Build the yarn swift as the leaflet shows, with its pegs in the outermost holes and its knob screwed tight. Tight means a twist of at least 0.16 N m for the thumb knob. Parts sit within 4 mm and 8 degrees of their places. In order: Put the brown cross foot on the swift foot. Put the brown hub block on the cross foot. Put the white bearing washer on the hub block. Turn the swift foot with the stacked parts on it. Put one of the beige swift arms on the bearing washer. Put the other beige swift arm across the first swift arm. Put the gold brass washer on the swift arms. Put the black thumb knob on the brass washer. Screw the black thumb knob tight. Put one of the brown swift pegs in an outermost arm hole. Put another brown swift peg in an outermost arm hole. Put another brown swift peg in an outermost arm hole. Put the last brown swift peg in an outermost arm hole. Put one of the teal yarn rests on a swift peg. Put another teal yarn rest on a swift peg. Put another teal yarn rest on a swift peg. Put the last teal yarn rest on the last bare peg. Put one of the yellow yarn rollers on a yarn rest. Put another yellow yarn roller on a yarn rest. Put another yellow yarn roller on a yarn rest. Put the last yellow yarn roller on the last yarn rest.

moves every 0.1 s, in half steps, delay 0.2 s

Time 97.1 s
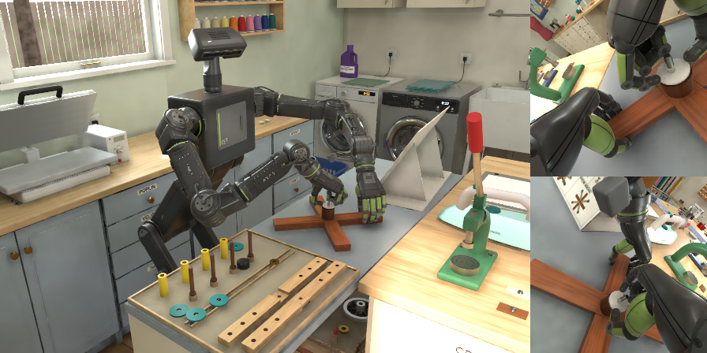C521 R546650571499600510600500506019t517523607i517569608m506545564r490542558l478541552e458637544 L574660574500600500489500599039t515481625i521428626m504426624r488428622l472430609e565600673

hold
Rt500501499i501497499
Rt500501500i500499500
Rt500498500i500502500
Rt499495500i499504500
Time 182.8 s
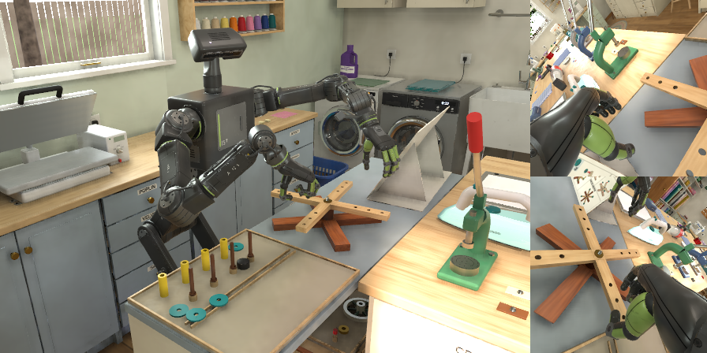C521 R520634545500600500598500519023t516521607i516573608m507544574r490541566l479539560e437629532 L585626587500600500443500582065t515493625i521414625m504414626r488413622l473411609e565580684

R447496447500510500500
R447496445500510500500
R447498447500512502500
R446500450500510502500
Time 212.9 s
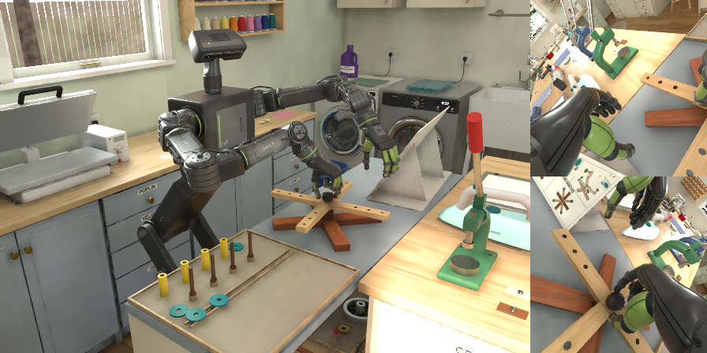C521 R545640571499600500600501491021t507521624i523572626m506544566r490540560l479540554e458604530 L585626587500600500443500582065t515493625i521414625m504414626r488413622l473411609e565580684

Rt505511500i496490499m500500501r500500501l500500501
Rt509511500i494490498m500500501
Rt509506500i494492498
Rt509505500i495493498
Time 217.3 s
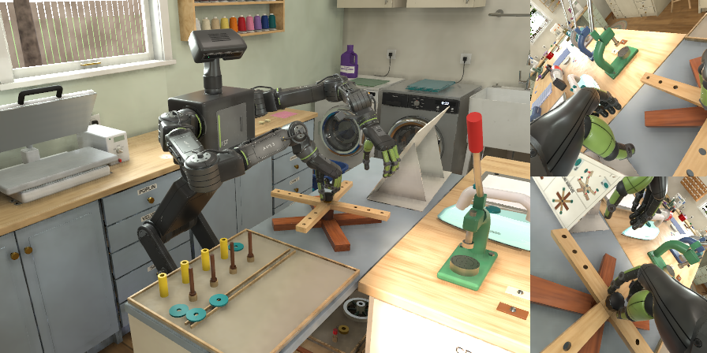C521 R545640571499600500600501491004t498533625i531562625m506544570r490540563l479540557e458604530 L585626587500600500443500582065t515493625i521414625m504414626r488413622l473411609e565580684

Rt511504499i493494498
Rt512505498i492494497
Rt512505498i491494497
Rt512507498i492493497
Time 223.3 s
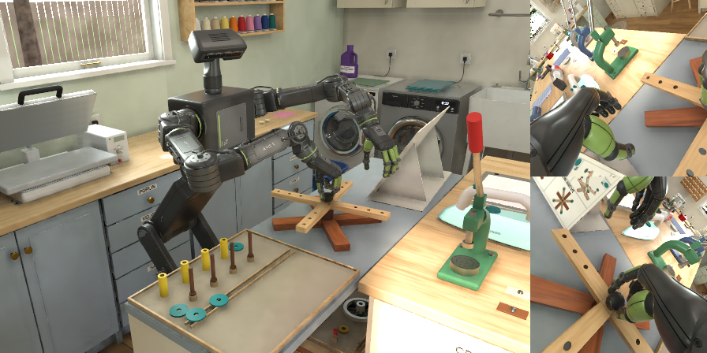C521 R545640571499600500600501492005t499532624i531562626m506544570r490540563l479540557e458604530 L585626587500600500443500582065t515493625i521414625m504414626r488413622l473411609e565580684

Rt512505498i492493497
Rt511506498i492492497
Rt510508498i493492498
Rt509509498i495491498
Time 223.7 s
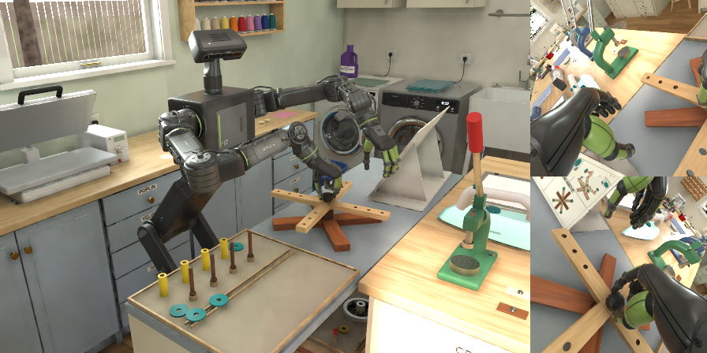C521 R545640571499600500600501492012t507528624i524567626m506544570r490540563l479540557e458604530 L585626587500600500443500582065t515493625i521414625m504414626r488413622l473411609e565580684

Rt504498500i497501500
Rt502495500i499504500
Rt500494500i500504500
Rt494496500i505502500
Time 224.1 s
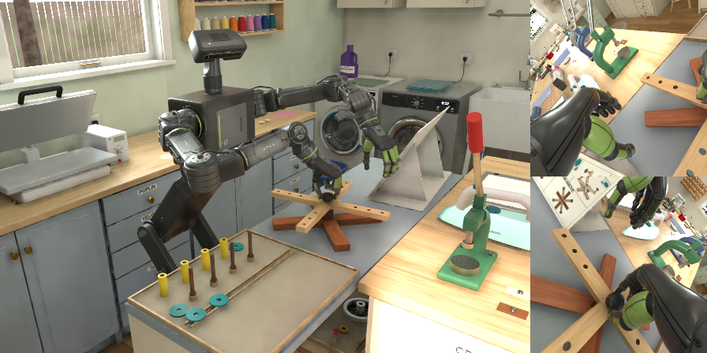C521 R545640571499600500600501492015t515526625i515569626m506544570r490540563l479540557e457604530 L585626587500600500443500582065t515493625i521414625m504414626r488413622l473411609e565580684

Rt487501500i512498500
Rt482506500i516494500
Rt485509500i514492500
Rt494509499i506491499
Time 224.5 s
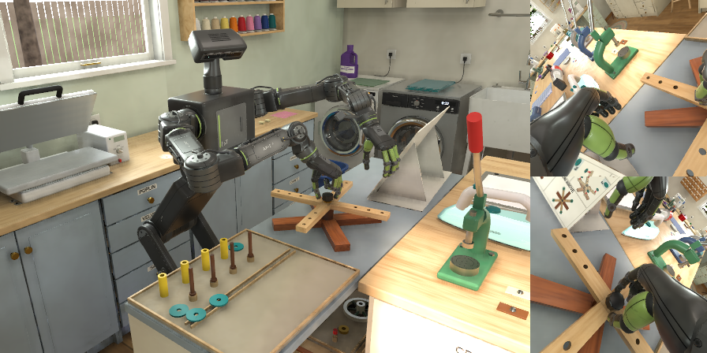C521 R545640571499600500600501491022t509521625i521572626m506544570r490540563l479540557e457604530 L585626587500600500443500582065t515493625i521414625m504414626r488413622l473411609e565580684

Rt503511500i498490499
Rt508511500i494489498
Rt509507500i494492498
Rt509505500
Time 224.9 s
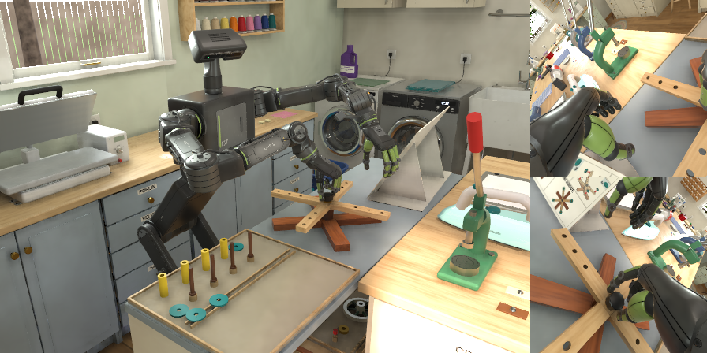C521 R545640571499600500600501491008t496530624i534563626m506544570r490540563l479540557e458604530 L585626587500600500443500582065t515493625i521414625m504414626r488413622l473411609e565580684

Rt509504500i494494498
Rt510504499i493494497
Rt511504498i492494497
Rt512505498i492494497
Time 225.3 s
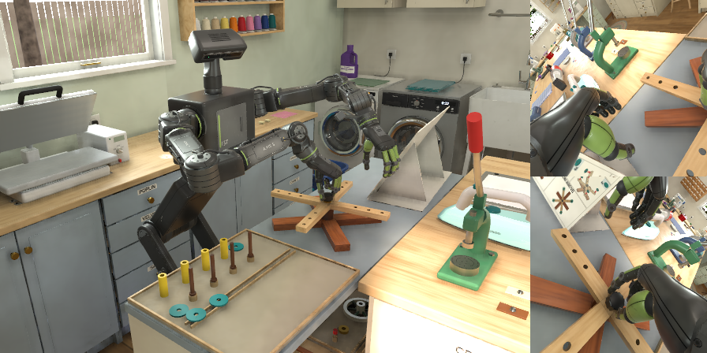C521 R545640571499600500600501492006t500532625i531563626m506544570r490540563l479540557e458604530 L585626587500600500443500582065t515493625i521414625m504414626r488413622l473411609e565580684

Rt512506498i492493497
Rt511507498i493492498
Rt509508498i494491498
Rt504498500i496500500
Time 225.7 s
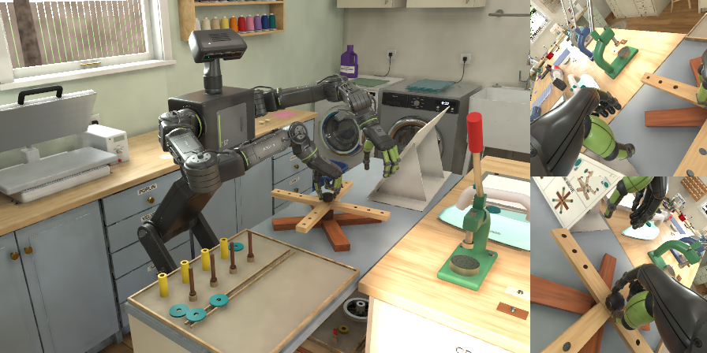C521 R545640571499600500600501492013t509527624i522568626m506544570r490540563l479540557e457604530 L585626587500600500443500582065t515493625i521414625m504414626r488413622l473411609e565580684

Rt501496500i498503500
Rt500494500i499504500
Rt497496500i502503500
Rt490499500i509500500
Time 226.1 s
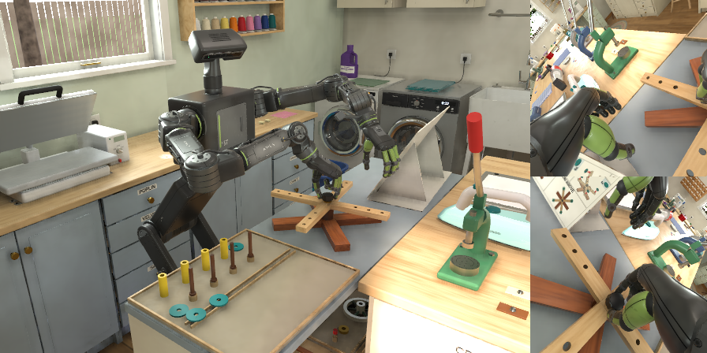C521 R545640571499600500600501492017t515525625i515570626m506544570r490540563l479540557e457604530 L585626587500600500443500582065t515493625i521414625m504414626r488413622l473411609e565580684

Rt484504500i515495500
Rt483508500i516492500
Rt490509500i509491500
Rt499510500i501491499
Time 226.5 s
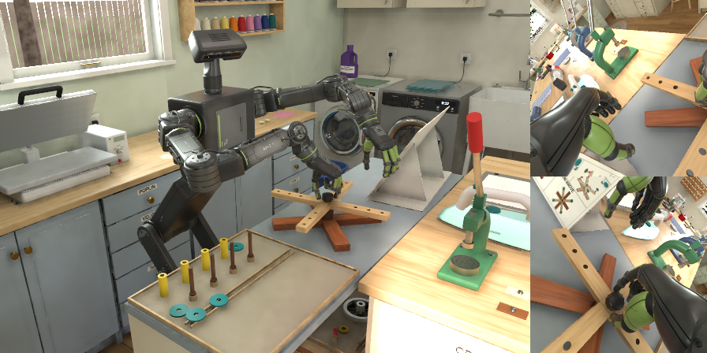C521 R545640571499600500600501491020t505522625i524572626m506544570r490540563l479540557e457604530 L585626587500600500443500582065t515493625i521414625m504414626r488413622l473411609e565580684

Rt507511500i495490498
Rt509511499i494490497
Rt509506500i495492498
Rt509504500i494493498
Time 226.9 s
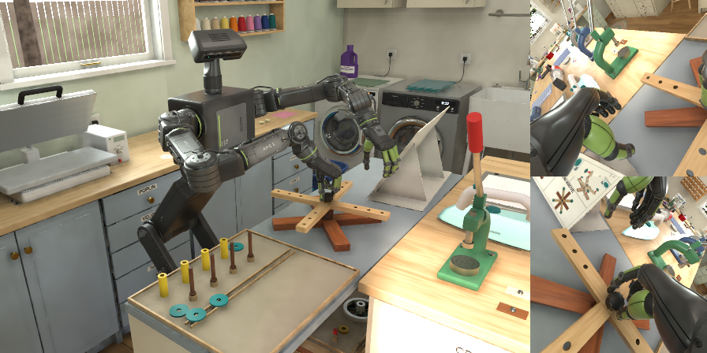C521 R545640571499600500600501491005t497532625i532562626m506544570r490540563l479540557e458604530 L585626587500600500443500582065t515493625i521414625m504414626r488413622l473411609e565580684

Rt509504500i493494498
Rt511504499i492494497
Rt512505498i492494497
Rt512506498i492493497
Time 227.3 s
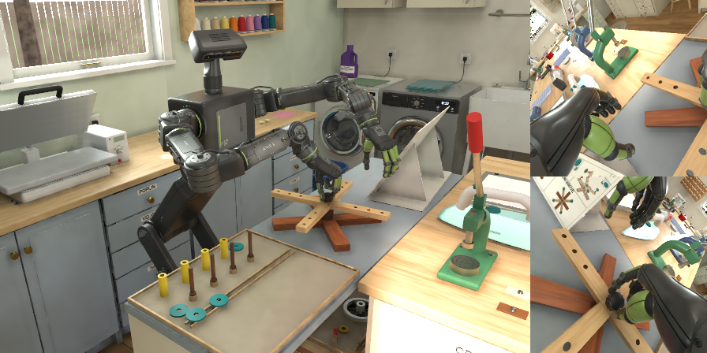C521 R545640571499600500600501492007t501531625i530564626m506544570r490540563l479540557e458604530 L585626587500600500443500582065t515493625i521414625m504414626r488413622l473411609e565580684

Rt511507498i492492498
Rt510508498i494491498
Rt508509498i496490498
Rt503497500i498501500
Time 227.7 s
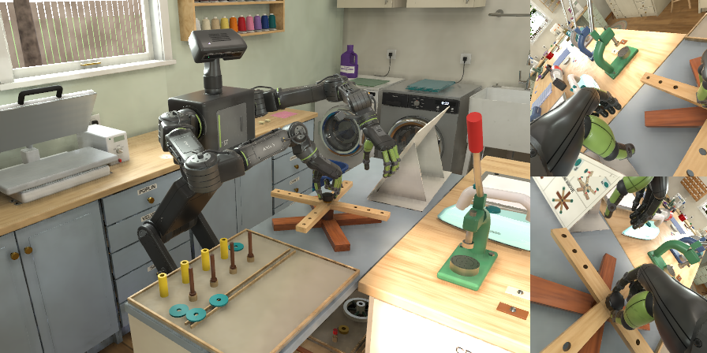C521 R545640571499600500600501492014t510527625i520568626m506544570r490540563l479540557e457604530 L585626587500600500443500582065t515493625i521414625m504414626r488413622l473411609e565580684

Rt501494500i499504500
Rt499494500i501504500
Rt493497500i506502500
Rt486502500i513497500
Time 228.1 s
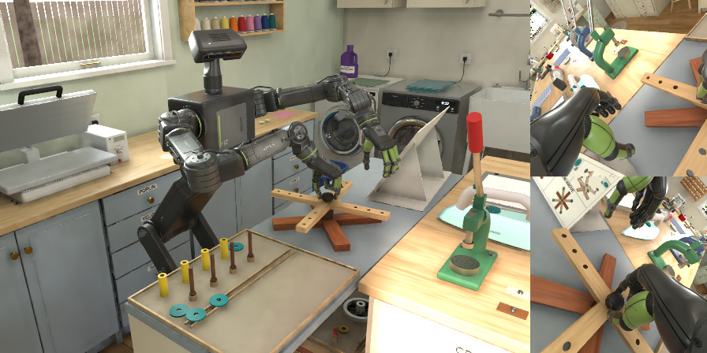C521 R545640571499600500600501492017t515525625i515570626m506544570r490540563l479540557e457604530 L585626587500600500443500582065t515493625i521414625m504414626r488413622l473411609e565580684

Rt483507499i516493499
Rt487510499i512491499
Rt495510500i504491499
Rt503510500i497490499
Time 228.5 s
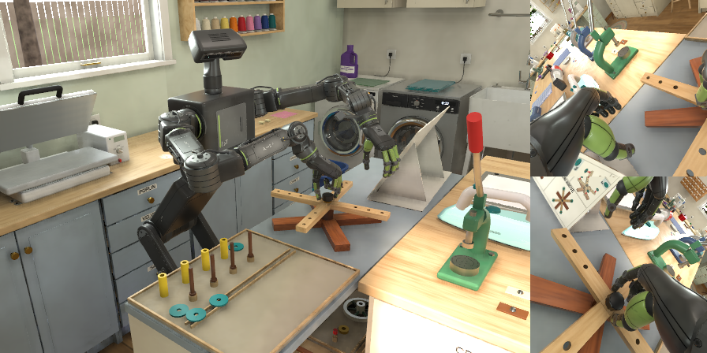C521 R545640571499600500600501491018t502523625i528570626m506544570r490540563l479540557e457604530 L585626587500600500443500582065t515493625i521414625m504414626r488413622l473411609e565580684

Rt508511500i494490498
Rt509506500
Ri495493498
Rt509505500i495493498
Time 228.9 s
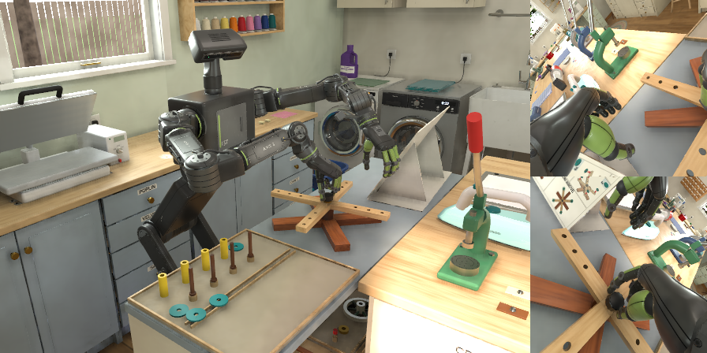C521 R545640571499600500600501491004t498533625i532562626m506544570r490540563l479540557e458604530 L585626587500600500443500582065t515493625i521414625m504414626r488413622l473411609e565580684

Rt509504500i493494498
Rt510504499
Rt511505499i493494498
Ri493493497
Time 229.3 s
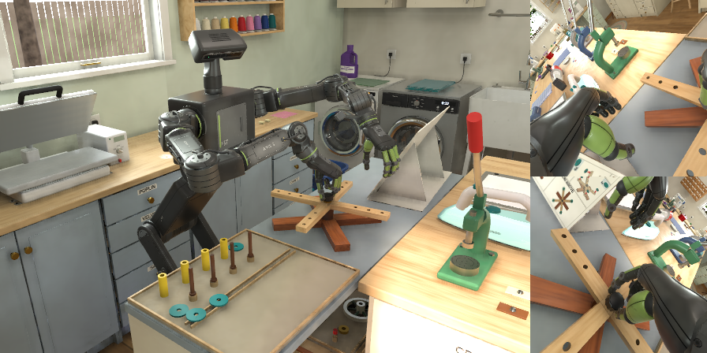C521 R545640571499600500600501492007t500531625i530563626m506544570r490540563l479540557e458604530 L585626587500600500443500582065t515493625i521414625m504414626r488413622l473411609e565580684

Rt510506498
Rt509507498i495492497
Rt502498500i498500500
Rt499496500i500503500
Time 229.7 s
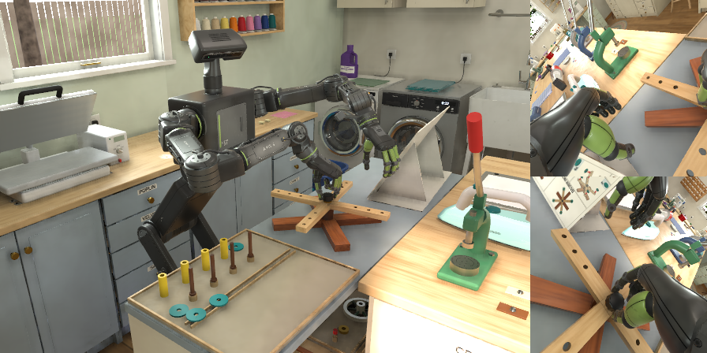C521 R545640571499600500600501492013t506527625i523568626m506544570r490540563l479540557e457604530 L585626587500600500443500582065t515493625i521414625m504414626r488413622l473411609e565580684

Rt498495500i501504500
Rt496497500i503502500
Rt492501500i507498500
Rt489505500i510494500
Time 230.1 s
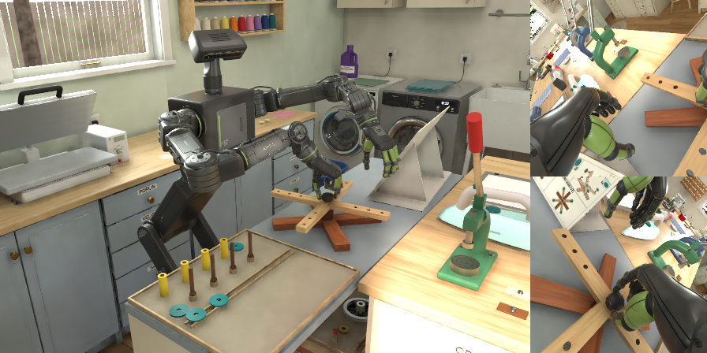C521 R545640571499600500600501491019t508523625i522571626m506544570r490540563l479540557e457604530 L585626587500600500443500582065t515493625i521414625m504414626r488413622l473411609e565580684

Rt490508500i510493500
Rt496508499i505493499
R498498502t503509500i499492499
Rt508510500i494490498
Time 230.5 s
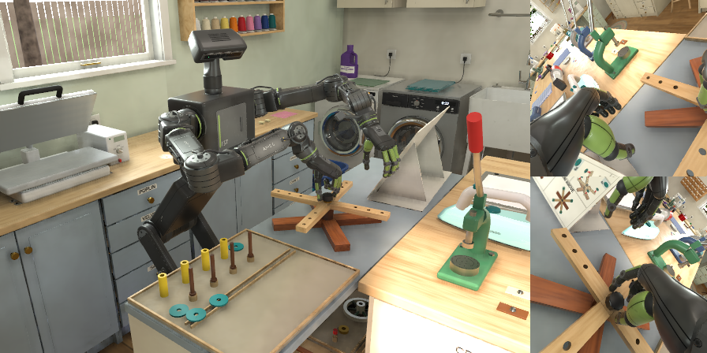C521 R545640571499600500600501491014t496526625i532567626m506544570r490540563l479540557e457604530 L585626587500600500443500582065t515493625i521414625m504414626r488413622l473411609e565580684

Rt508509500i493490498
Rt509505500i495493498
Rt508505500
Ri496493498
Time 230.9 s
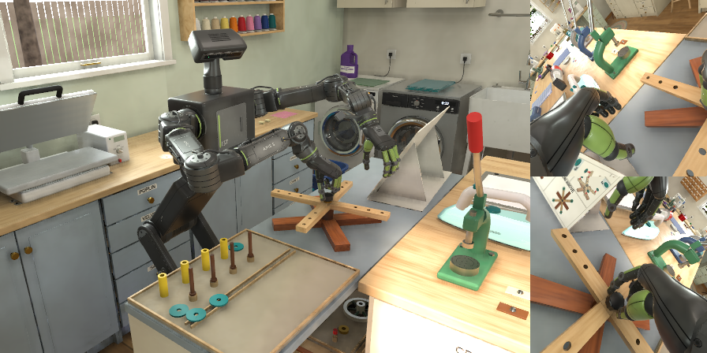C521 R545640571499600500600501491004t498533625i532561626m506544570r490540563l479540557e458604530 L585626587500600500443500582065t515493625i521414625m504414626r488413622l473411609e565580684

Rt507505500i495493498
hold
Rt507505500i495493498
Rt507506500i496493498
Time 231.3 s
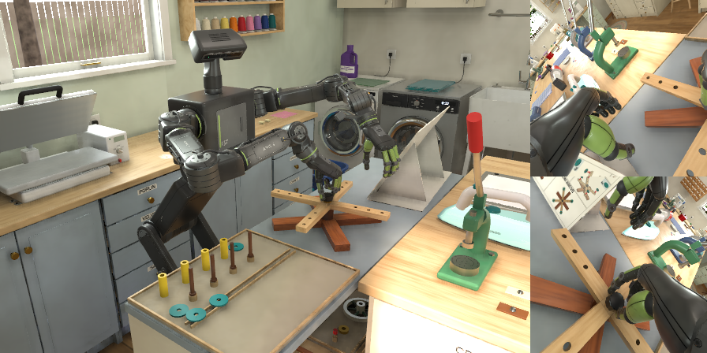C521 R545640571499600500600501492005t500532625i531562626m506544570r490540563l479540557e458604530 L585626587500600500443500582065t515493625i521414625m504414626r488413622l473411609e565580684

hold
hold
Rt503505499i498494498
Rt498499499i501500499
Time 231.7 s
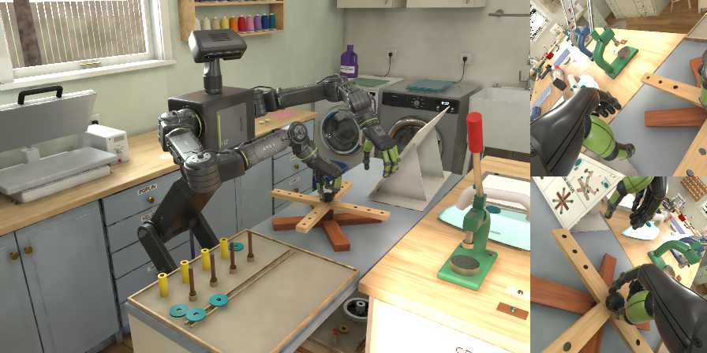C521 R545640571499600500600501492007t501531625i529563626m506544570r490540563l479540557e458604530 L585626587500600500443500582065t515493625i521414625m504414626r488413622l473411609e565580684

Rt496496500i503503500
Rt499495500i501505500
Rt505493500i495507500
Rt512493500i488507500
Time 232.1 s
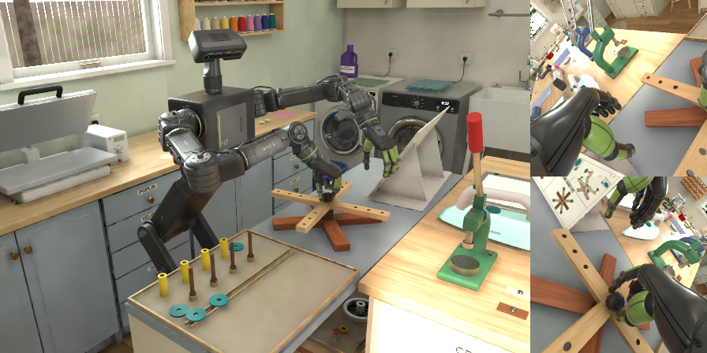C521 R545640571499600500600501491011t498528624i531565626m506544570r490540563l479540557e458604530 L585626587500600500443500582065t515493625i521414625m504414626r488413622l473411609e565580684

Rt515494500i486505500
Rt498501500i501499500
Rt501500500i498500500m500500503r500500501l500500501
Rt504499500i496501500m500500505r500500502l500500502
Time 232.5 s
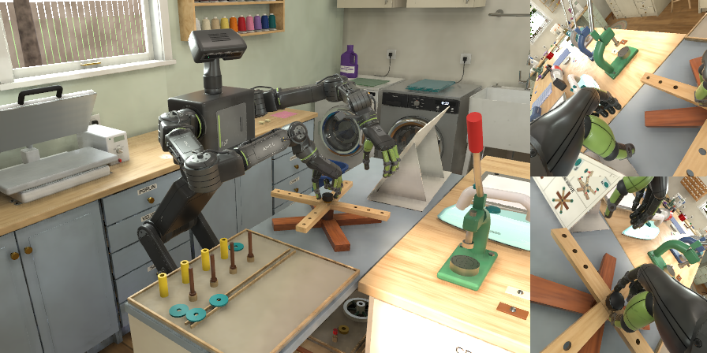C521 R545640571499600500600501491022t511521625i519573626m506544570r490540563l479540557e458604530 L585626587500600500443500582065t515493625i521414625m504414626r488413622l473411609e565580684

Rt508497500m500500504
Rr500500502l500499501
Rt502507499i499494499l500499501
hold
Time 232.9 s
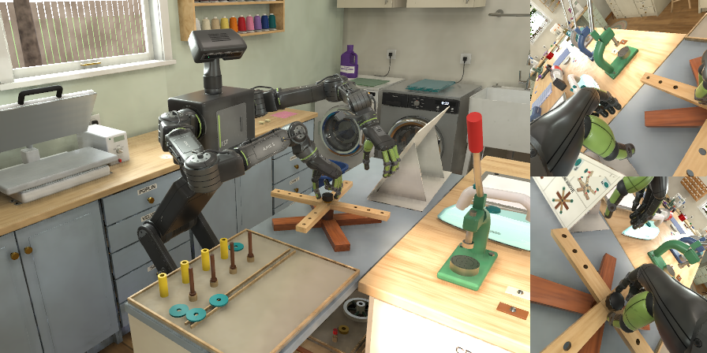C521 R545640571499600500600501491023t514520625i516574626m506543574r490540565l479540559e458604530 L585626587500600500443500582065t515493625i521414625m504414626r488413622l473411609e565580684

Ri499494500
Rt500501500i500498500
Rt501505499i501494499m500500498r500500499l500500499
Rt500508498i501491497m500500497r500500497l500500497
Rt501508498i501491498m500500497
Rt501509498i501491498m500500497r500500497l501500497
Rm500500497r500500497l501501498
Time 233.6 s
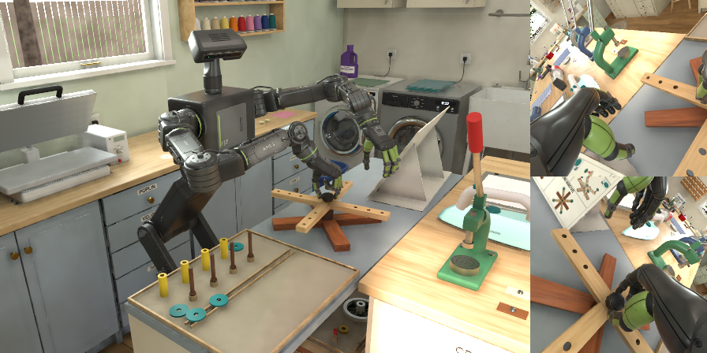C521 R545640571499600500600501491016t515525624i515570625m506543572r491540564l479539558e458604530 L585626587500600500443500582065t515493625i521414625m504414626r488413622l473411609e565580684

Rm500500497l501501498
Rm500500497r499500497l500500498
hold
Rm500500497r500501497l500500498
hold
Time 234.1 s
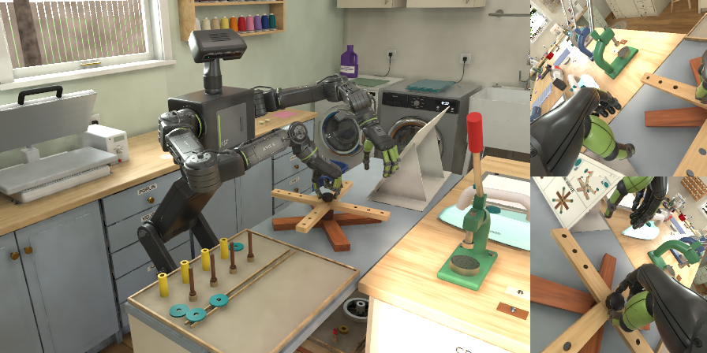C521 R545640571499600500600501491016t515525624i515570625m506544567r490540560l479540554e458604530 L585626587500600500443500582065t515493625i521414625m504414626r488413622l473411609e565580684

Rt500509498m500500497r500501498l500501498
hold
hold
Rm500501499r500501499l500501499
hold
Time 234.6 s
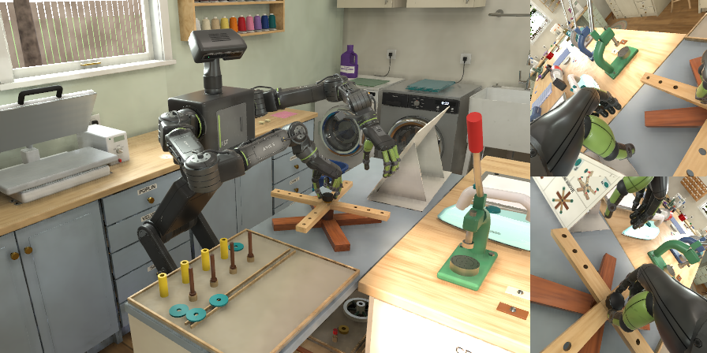C521 R545640571499600500600501491016t515525624i515570625m506544564r490541557l479541551e458604530 L585626587500600500443500582065t515493625i521414625m504414626r488413622l473411609e565580684

hold
Rt500504499i500496499m500499502r500499501l500499501
Rt500496500i500504500m500499503r500499503l500499502
Rt498495500i502505500m500499503l501499503
Rt492498500i509502500m500500503r500500503
Rt485503500i515497500l501500502
Rt482508500i516492500m500500502r500500502
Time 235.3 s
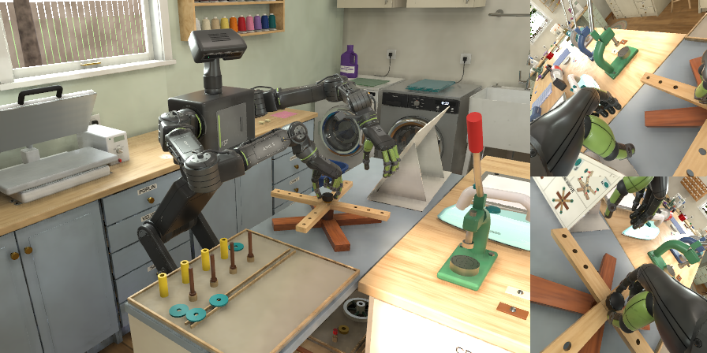C521 R545640571499600500600501491020t514523624i516573625m506543566r490541559l478540553e458604530 L585626587500600500443500582065t515493625i521414625m504414626r488413622l473411609e565580684

Rt488510500i510491500l500500501
Rt497510500i502491500m500500501
Rt506511500i496490499m500500501r500499501l500500501
Rt509511499i494490497
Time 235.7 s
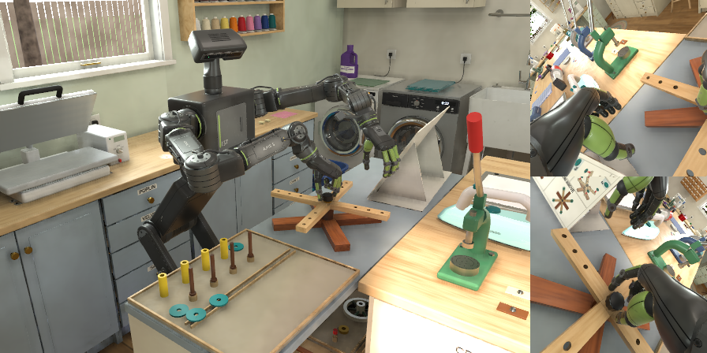C521 R545640571499600500600501491012t495528624i534567625m506543568r490541561l479540555e458604530 L585626587500600500443500582065t515493625i521414625m504414626r488413622l473411609e565580684

Rt509506500i495493498m500500501
Rt509504500i495494498r500500501
Rt510503499i494495498
Rt511503499i493496498
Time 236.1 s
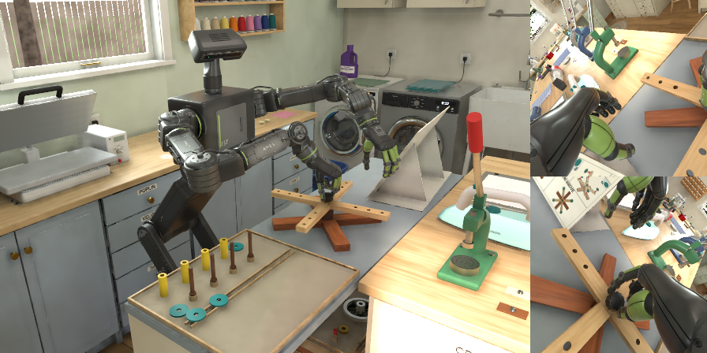C521 R545640571499600500600501491003t498534624i532562625m506543569r491540562l479540556e458604530 L585626587500600500443500582065t515493625i521414625m504414626r488413622l473411609e565580684

Rt512504498i491495497m500500501
Rt513505498i491495497l500499501
Rt512507498i491494498
Rt512508498i493492498
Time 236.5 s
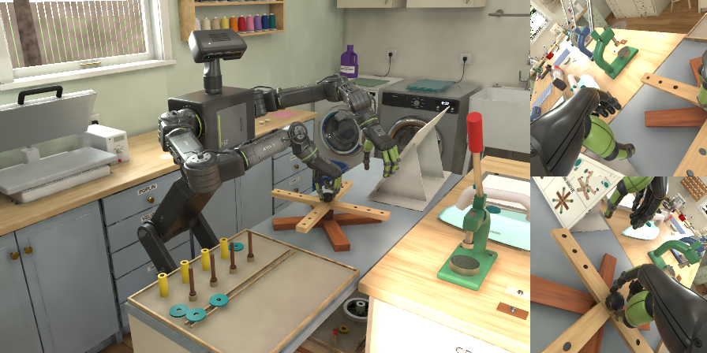C521 R545640571499600500600501492010t504529624i526566625m506543570r491540563l479540556e458604530 L585626587500600500443500582065t515493625i521414625m504414626r488413622l473411609e565580684

hold
Rt505499500i497501500
Rt502495500i498504500
Ri499505500
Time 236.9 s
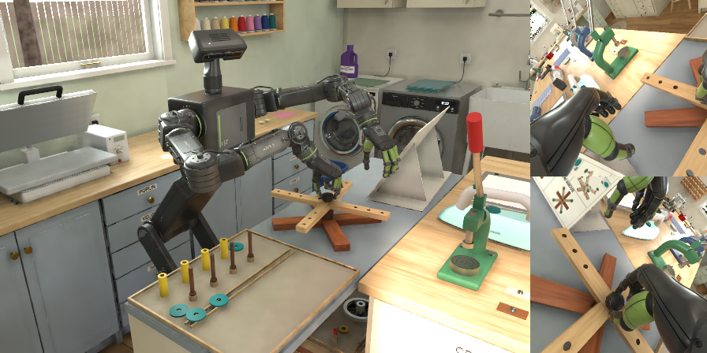C521 R545640571499600500600501491015t514526624i515570625m506543570r491540563l479539557e457604530 L585626587500600500443500582065t515493625i521414625m504414626r488413622l473411609e565580684

Rt495497500i505503500
Rt487501500i513499500
Rt481506500i518493500
Rt483509499i515491500
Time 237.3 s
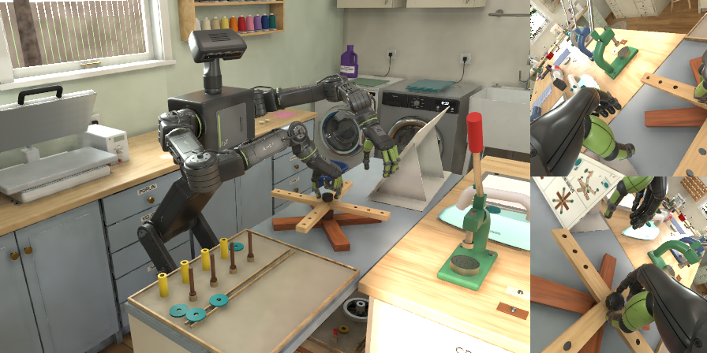C521 R545640571499600500600501492022t515522624i515574625m506543570r491540563l479539557e458604530 L585626587500600500443500582065t515493625i521414625m504414626r488413622l473411609e565580684

Rt493510499i507491499
Rt502511500i498490499
Rt508511500i494489498
Rt509507500
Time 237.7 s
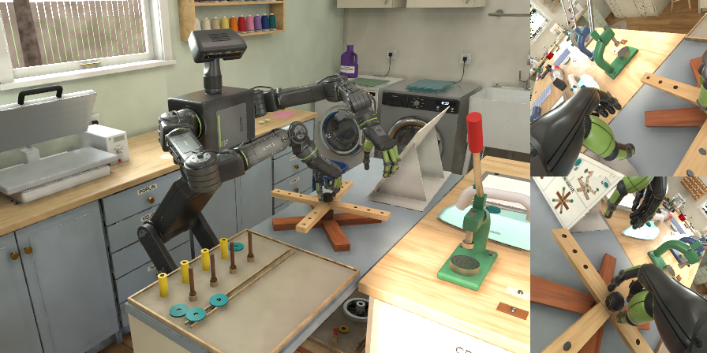C521 R545640571499600500600501491010t495529624i534565625m506543570r491540563l479539557e458604530 L585626587500600500443500582065t515493625i521414625m504414626r488413622l473411609e565580684

Rt509505500i495494499
Rt509504499i494495498
Rt510504499i493496498
Rt511504498i492496497
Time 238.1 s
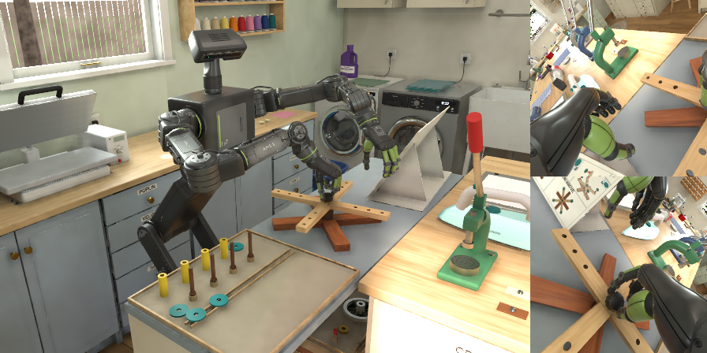C521 R545640571499600500600501491004t499533624i532562625m506543570r491540563l479539557e458604530 L585626587500600500443500582065t515493625i521414625m504414626r488413622l473411609e565580684

Rt512505498i491495497
Rt513506498i491494498
Rt512508498i492493498
Rt511509497
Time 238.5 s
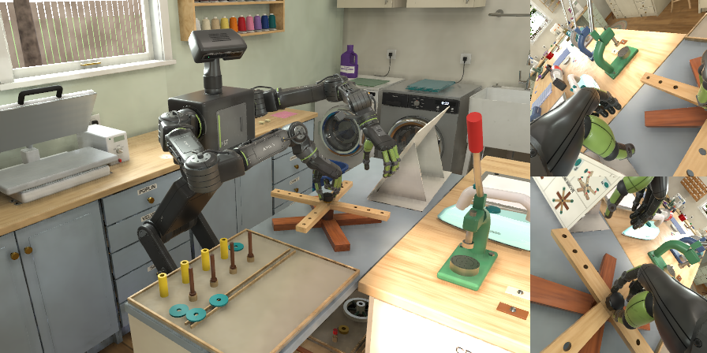C521 R545640571499600500600501492011t505528624i524567625m506543570r491540563l479539557e458604530 L585626587500600500443500582065t515493625i521414625m504414626r488413622l473411609e565580684

Rt505499500i496501500
Rt503497500i498503500
Rt502495500i499505500
Rt498496500i502504500
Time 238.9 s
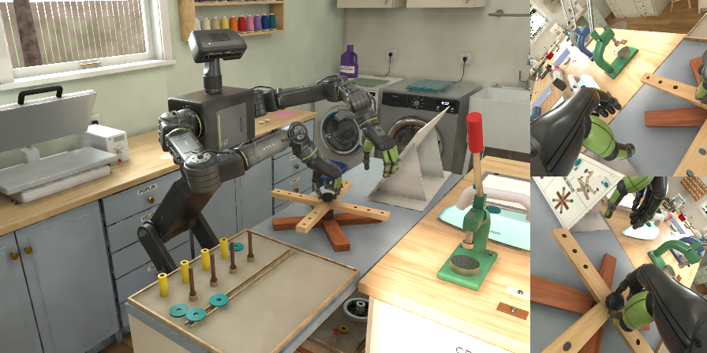C521 R545640571499600500600501492015t515526624i516569625m506543570r491540563l479539557e457604530 L585626587500600500443500582065t515493625i521414625m504414626r488413622l473411609e565580684

Rt490499500i510501500
Rt482505500i516495500
Rt481509500i517491500
Rt488510500i510491500
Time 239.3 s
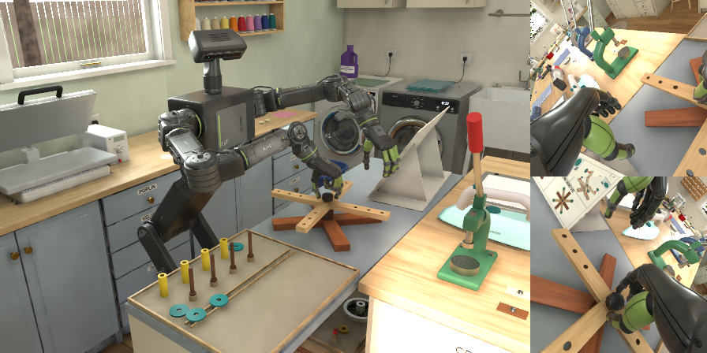C521 R545640571499600500600501491023t513521624i518574625m506543570r491540563l479539557e458604530 L585626587500600500443500582065t515493625i521414625m504414626r488413622l473411609e565580684

Rt499510499i502491499
Rt507511499i495490498
Rt509510499i494490498
Rt509505500i495494498
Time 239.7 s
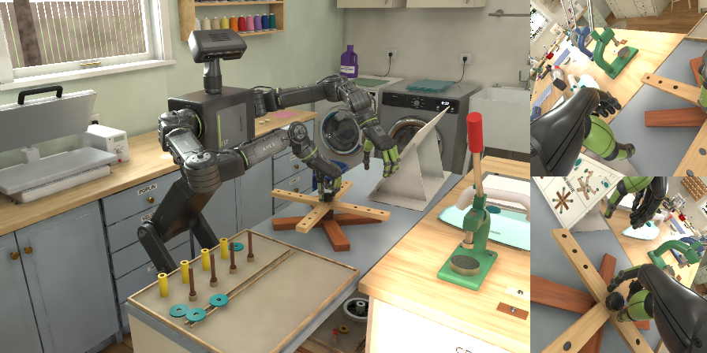C521 R545640571499600500600501491007t495531624i534564625m506543570r491540563l479539557e458604530 L585626587500600500443500582065t515493625i521414625m504414626r488413622l473411609e565580684

Rt509504500i495495498
Rt510503500i494495498
Rt511504499i492495498
Rt512504499i491495498
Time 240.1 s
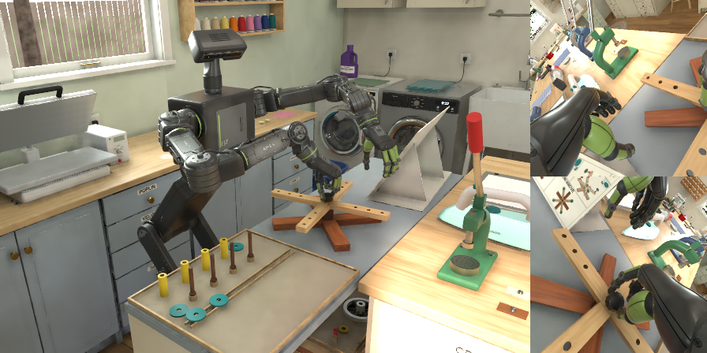C521 R545640571499600500600501492004t499534624i531562625m506543570r491540563l479539557e458604530 L585626587500600500443500582065t515493625i521414625m504414626r488413622l473411609e565580684

Rt513505498i491495498
Rt513507498i492493498
Rt511509497i493492497
Rt509510497i496491498
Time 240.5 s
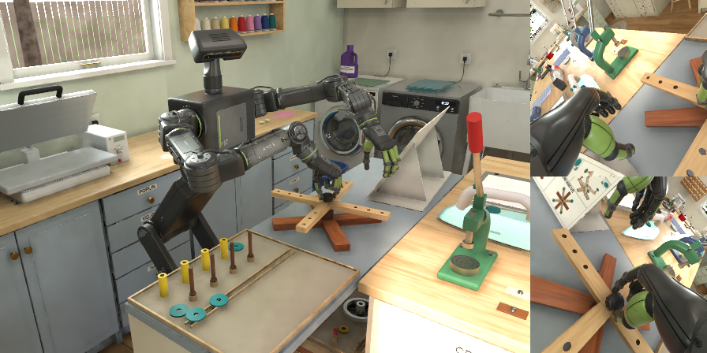C521 R545640571499600500600501492013t507528625i522567626m506543570r491540563l479539557e458604530 L585626587500600500443500582065t515493625i521414625m504414626r488413622l473411609e565580684

Rt504498500i497502500
Rt502495500i499505500
R498498502t500495500i500505500
Rt493497500i507503500
